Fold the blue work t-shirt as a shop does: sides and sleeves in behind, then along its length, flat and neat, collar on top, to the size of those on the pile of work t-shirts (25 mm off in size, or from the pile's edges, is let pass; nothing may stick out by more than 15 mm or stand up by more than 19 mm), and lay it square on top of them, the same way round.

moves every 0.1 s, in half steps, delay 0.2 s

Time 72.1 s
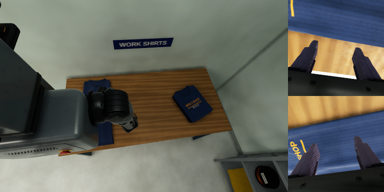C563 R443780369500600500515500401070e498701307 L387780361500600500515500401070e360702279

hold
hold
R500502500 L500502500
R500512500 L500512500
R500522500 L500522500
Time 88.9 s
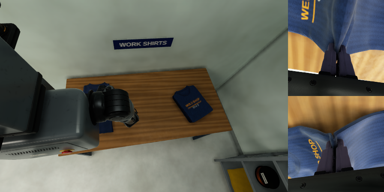C563 R442781377499600504515504401009e499700314 L387782368499600503515503401008e360702284

R496456528504500500500 L496456528507498501500
R494456528506500500500 L495456530507500501500
R494456528509500501500 L495456530507500501500
R497456529509500501500 L497456529507500501500
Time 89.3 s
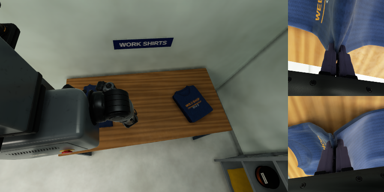C563 R441771383498600508515508401009e496701314 L386772374499600508515508401008e360702285

R497456529507500501500 L496456528507500501500
R495454530507500501500 L494456528507500501500
R494454528506500500500 L494456528507500501500
R497456529506500500500 L497456529507500501500
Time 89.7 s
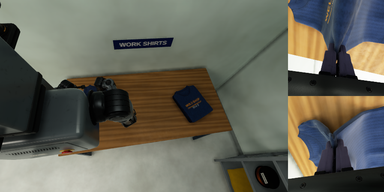C563 R440762389497599514515514402009e494701314 L385762380498599513515514402008e360702287

R495456530507500501500 L495456530507500501500
R495456530507500501500 L496456532506500500500
R495458530506500500500 L496456532506500500500
R496458532506500500500 L496456532507500501500
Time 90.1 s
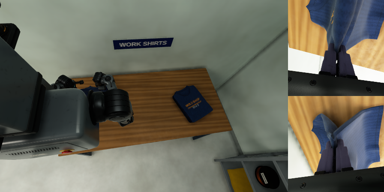C563 R439752396497598519515519403009e489701316 L384752387497598519515519403008e361701291

R494458533507500501500 L496458532507500501500
R496458532507500501500 L494460533507500501500
R498458531507500501500 L496460532507500501500
R495458530507500501500 L495458530507500501500
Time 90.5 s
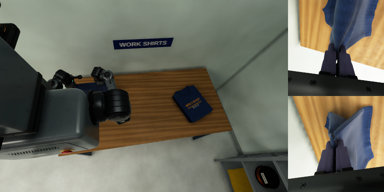C563 R438743403496597524515524404009e485700319 L383743394496597523515524404008e361701295

R496460528507500501500 L496458528507500501500
R496460528507500501500 L495460526507500501500
R495460526506500500500 L495460526507500501500
R496460523506500500500 L496462523507500501500
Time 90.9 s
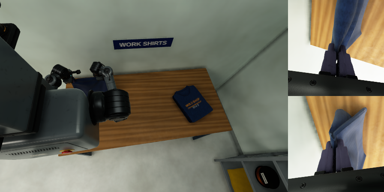C563 R437733409495596529514529405009e481699322 L382734400495596528514529405008e361700300

R496460521507500501500 L498462522e511494521
R497462519507500501500 L497462519504500500500e513494521
R499462518506500500500 L497462519507500501500
R498462516504500500500 L498464516
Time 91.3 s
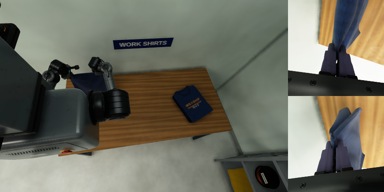C563 R436725414494594533514534407009e478698325 L381725405495594532514533407008e363699305

R498464516504500500500 L498464516504500500500
R500466515504500500500 L498464516506500500500
R499468513504500500500 L498466512504500500500
R496468512504500500500 L498468512504500500500
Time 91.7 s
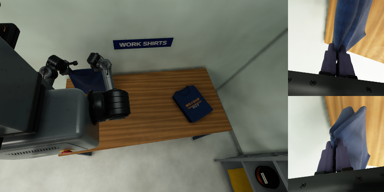C563 R436717418494593537514537408009e474697327 L380717409494593536514537408008e363698308

R498468512504500500500 L498470512504500500500
R497470510504500500500 L497470510504500500500
R499474507504500500500 L499472509504500500500
R499476507504500500500 L499476507503500501500
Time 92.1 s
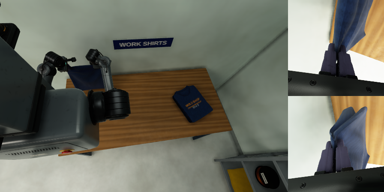C563 R436710420494592540514540409009e471695329 L380710411494592539514540409008e364697311

R500478506 L499480507503500501500
R500486504503500501500 L500486504
hold
hold
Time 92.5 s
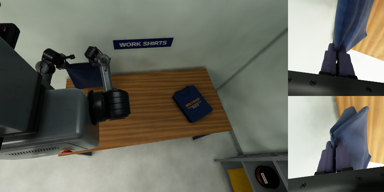C563 R435705422493591542514542410009e469695330 L380705413494591541514542410008e364696313

hold
hold
hold
R501500502 L499500503
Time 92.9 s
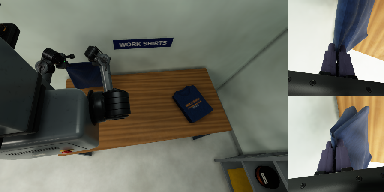C563 R435705422493590542514543411009e469695330 L380705413494591541514542410008e364696313

hold
hold
hold
hold
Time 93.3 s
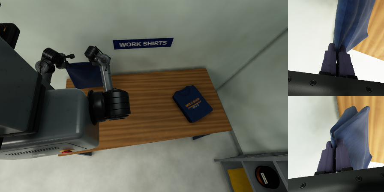C563 R435705422493590542514543411009e469695330 L380705413494591541514542410008e364696313

hold
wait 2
B500498500
B499494501
B497489502
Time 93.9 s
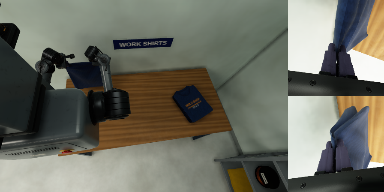C563 R435705422493590542514543411009e470695330 L380705413494591541513542410008e365696313

B496485503
B496481504
R501498502 B495476505
B494472506
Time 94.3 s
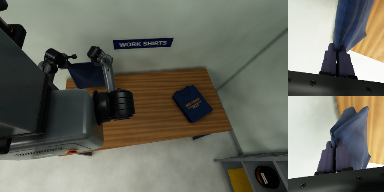C563 R441705421493590542515543411009e476695330 L385705412493591541514542410008e371696312

B493468506
R500500500 B492465507
B491461508
B491457509
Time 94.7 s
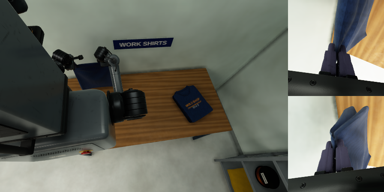C563 R452704421492590542516543411009e489695331 L397705411493591541516542411008e384696310

B490454509
B489451510
B488447510
B488444511
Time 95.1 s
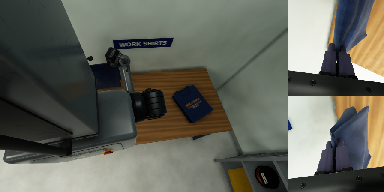C563 R469705421491590542519543412009e508695331 L414705409491591541519542411008e404696308

B488442512
B487439512
B486437513
B486435513
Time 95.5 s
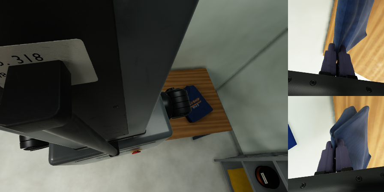C563 R490705421489590541522543412009e532695333 L435705407490591541522542412008e430696305

B486433513
B485431514
B485430514
B485429514
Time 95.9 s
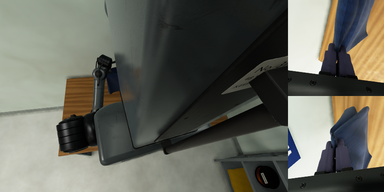C563 R514705422488590541526543413009e560695336 L461705406488591540525542413008e459696304

B485428514
B485427515
B484427515
B484428514
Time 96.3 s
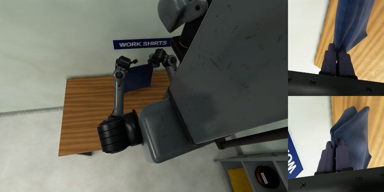C563 R541705424486590540529543414009e590695340 L487705406487591540529542414008e490696304

B485428514
B485428515
B485429514
B485430514
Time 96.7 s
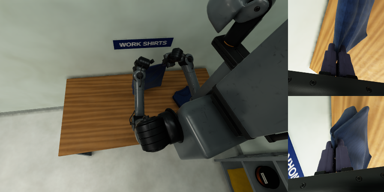C563 R567704428484590540533543416009e620695346 L515705407485591539533542415008e522696306

B485431514
B485433513
B486435513
B487437513
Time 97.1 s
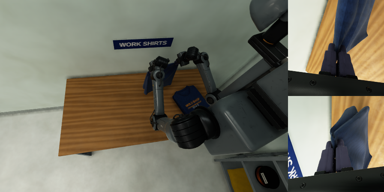C563 R592705432482590539537543417009e649695353 L541705409483591538536542417008e552696308

B487439512
B487442511
B488444511
B489447511
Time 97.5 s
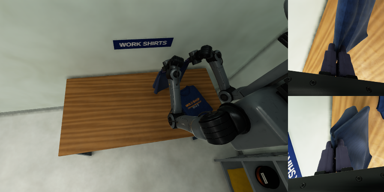C563 R614705437481590538540543419009e674695360 L563705412482591538540542418008e579696312

B489450510
B490454509
B490457509
L498498501 B491461508
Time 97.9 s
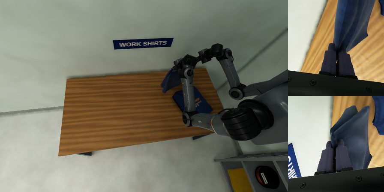C563 R632705442480590538542543420009e694695366 L582705415481591537542542420008e601696315

B492464507
B493468506
B494472506
B495477505
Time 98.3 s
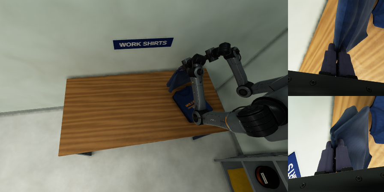C563 R645705445479590537544543421009e709695371 L596705418480591537544542421008e616696318

B496481504
B497485503
B497489502
B498493501
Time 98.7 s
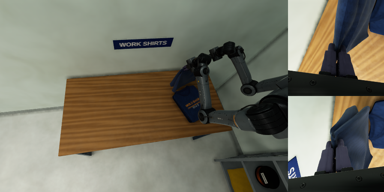C563 R652705447478590537545543422009e716695374 L603705419479591536545542421008e625696320

hold
hold
hold
hold
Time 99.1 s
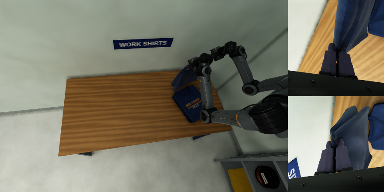C563 R653705448478590537545543422009e718695375 L604705420479591536545542421008e626696320

hold
hold
hold
hold
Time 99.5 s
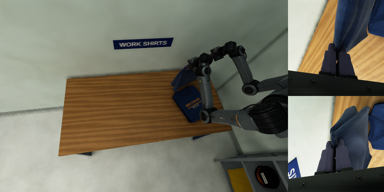C563 R653705448478590537545543422009e718695375 L604705420479591536545542421008e626696320

hold
hold
hold
hold
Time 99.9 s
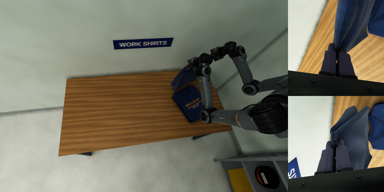C563 R653705448478590537545543422009e718695375 L604705420479591536545542421008e626696320

R496506506 L496506506
R493512514 L491512515
R490514517 L488514518
R489516515 L489516515
R489520515 L491518515
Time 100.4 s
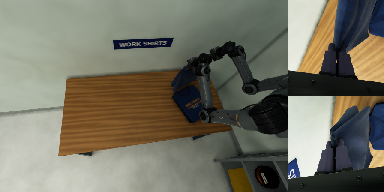C563 R652706450478590537545543422009e719694378 L603707422479591536545542421008e625695321

R491520515 L491520515
R492522512 L490522513
R493524509 L493524509
R497526508 L496526506
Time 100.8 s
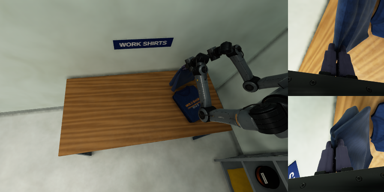C563 R650711453478590537545543422009e722693383 L601711425479591536545542421008e623695322

R499528503 L499528503
R501532497 L501532497
R502536495 L504536494
R505536491 L505536491
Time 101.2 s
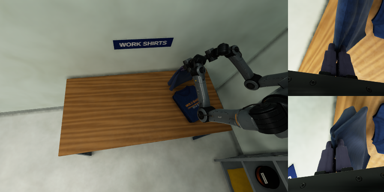C563 R649717454478590537545543422009e727693387 L600717426479591536545542421008e621695320

R506532489 L506532489
R508526484 L510524483
R513520479 L512520478503498501500
R516516472503500501500 L515518472
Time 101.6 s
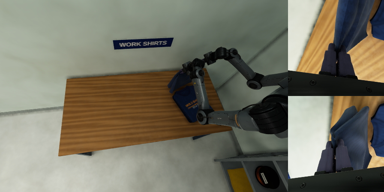C563 R650724452479590537545543422009e734694387 L601725424479591536545542421008e620696316

R517516467 L517516467503500501500
R519516466503500501500 L521514466504500500500
R519514466503498503500 L521514466505500502500
R521514468 L519514466
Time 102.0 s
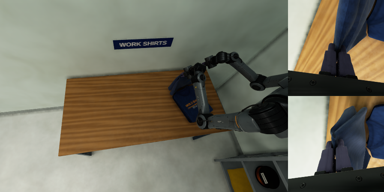C563 R654728446478590538545544422009e742696385 L605728417478590538545544422008e619698307

R519514468504500500500 L518514469503500503500
R516514470505500502500 L518514469505500502500
R516512472505500502500 L518512469505500502500
R518512469505500502500 L518512469505500502500
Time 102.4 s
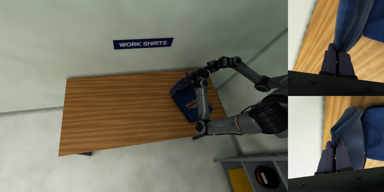C563 R658731438477588541544547424009e753695386 L609732410476588541544547424008e614698298

R516512470506500504500 L516512472505500502500
R516514472504500505500 L515514474505500502500e452480477
R517514473503500503500 L515514474505500502500e445476482
R513514473505498502500 L513514473505500502500e451476486
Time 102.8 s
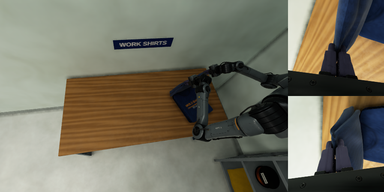C563 R662734432475586545543551426009e763691392 L613734403475586544543551426008e605695291

R514516475505498502500 L515516472503500503500e454476489
R516516476505500502500 L516514476505500502500e455474495
R514516475503500503500 L514514477505500502500e457472500
R512514478503500503500 L512516478503500503500e465476504
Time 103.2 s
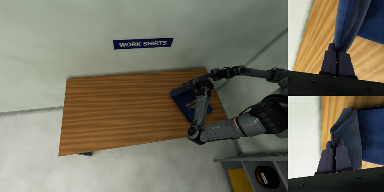C563 R665738426473584547542555428009e770684401 L617738398473584547542555428008e594689288

R511514478506500504500 L511514478503500503500e472482505
R511514480 L511514480505500502500e475482508
R512514482503498503500 L512512482505500502500
R509514481503498503500 L510512483503500503500
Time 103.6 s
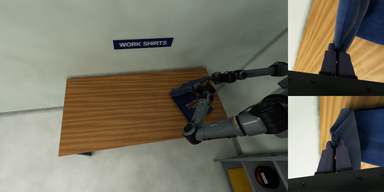C563 R668741421471581551541558430009e770676410 L619741393471582550541558429008e587684290

R509512485504500500500 L508512484503500503500
R509510485503500501500 L507512484503500503500
R507510486503500501500 L505510487503500501500
R506506493 L504506494
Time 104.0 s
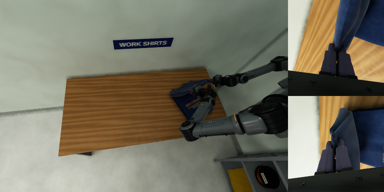C563 R670744417470579553540561431009e768670416 L622744389470579553540561431008e583681294

hold
hold
hold
hold
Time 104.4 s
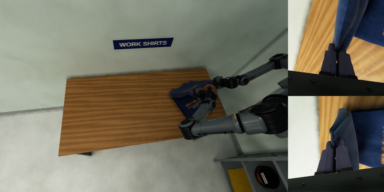C563 R671745416469579553540561432009e766669417 L622745388469579553540561432008e583680294

hold
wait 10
Re505512487
Re513526473
Re513530469
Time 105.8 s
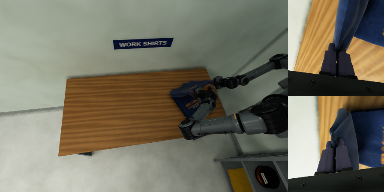C563 R671745416469579553540561432009e767671416 L622745388470579553540561432008e583680294

Re510528468
Re510528466
Re508530462
Re507530460
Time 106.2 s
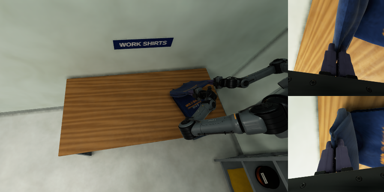C563 R671745416469579553540561432009e770677408 L622745388470579553540561432008e583680294

Re506530456
Re504532453
Re502532447
Re501532444
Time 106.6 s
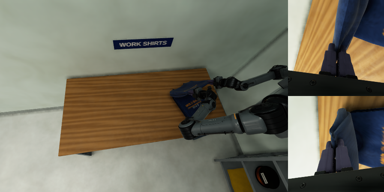C563 R671745416469579553540561432009e772684398 L622745388470579553540561432008e583680294

Re501530439
Re498530436
Re495528431
Re491528426
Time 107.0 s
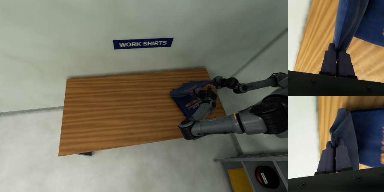C563 R671745416469579553540561432009e773691384 L622745388470579553540561432008e583680294

Re488526423
Re484522420
Re480518415
Re475516413
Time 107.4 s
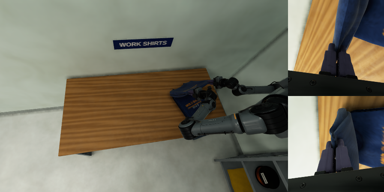C563 R671745416469579553540561432009e771697367 L622745388470579553540561432008e583680294

Re468512412
Re464506411
Re457500412
R502500499e457496416
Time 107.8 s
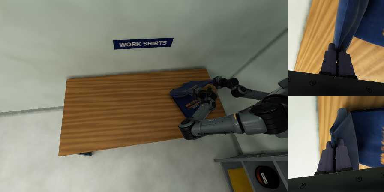C563 R671745416469579553540561432009e764699348 L622745388470579553540561432008e583680294

R506506493503502501500e479494444 L504506494503500501500
R508510488503502503500e503494471 L508510488503500503500
R511512485505500502500 L511514485503500503500
R510514483505500502500 L508516484503500503500e494492528
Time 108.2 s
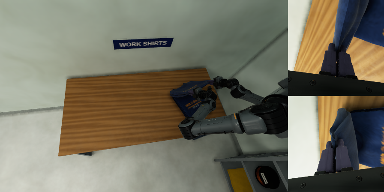C563 R671746415469578554539562432009e759698335 L623746387469578554539562432008e582680296

R511518480505500502500 L509516479505500502500
R511518480505500502500 L511516480506500504500
R512520478505500502500 L512520478506500504500
R512522478506500504500 L512522478506500504500
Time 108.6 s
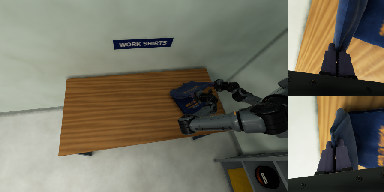C563 R674749411468576557538565434008e764697332 L625749383468576557538565434008e582679302

R512522476506500504500 L512522476506498504500
R515522474506500504500 L514524477506498504500
R515526474506500504500 L514526475506500504500
R515526474506500504500 L515526474506500504500
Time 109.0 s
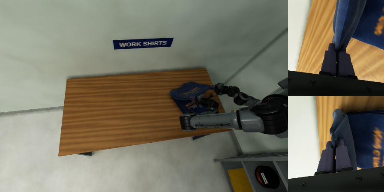C563 R677754406466573560536569437008e769695328 L628754378465572560536569438008e586682305

R515528472506500504500 L515528472506500504500e531526476
R515528474506500504500 L517530473506500504500e533530460
R515530472508500503500 L515530472506500504500e536528457
R515530474508500503500 L515530474508500503500e535526460
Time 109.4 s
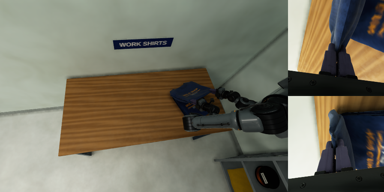C563 R680760400464569563534573440008e772692326 L631760372464569563534573440008e593688300

R515530474506500504500 L515530472508500503500e536524461
R515532474506500504500 L515532472506500504500e538522461
R515534472508500503500 L515532474507500506500e541520462
R514532475508500503500 L515532474509500505500e541518464
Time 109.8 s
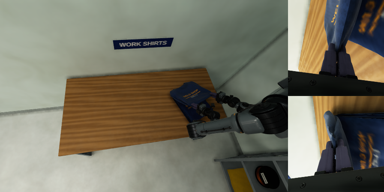C563 R683767394462564566532576444008e774691324 L635767366462564566532577444008e601693292

R515532474508500503500 L515532474508500503500e541516464
R515532474506500504500 L514532475508500503500e542512465
R513530473506500504500 L513530473508500503500e543512467
R514530475509500505500 L515530474506500504500e545510468
